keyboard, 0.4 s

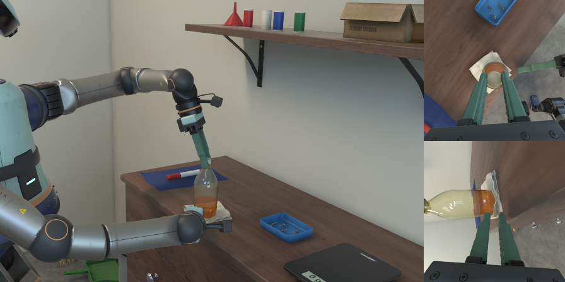R -16 551 1167, 10 35 93, -10 94 -34, 14. L -1 417 1253, 32 94 -9, -23 -1 -97, 24. Camera 581, 1 28 96, 100 -3 0

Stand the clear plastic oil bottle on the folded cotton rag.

R> d2 f3 w10 j2 L> x15
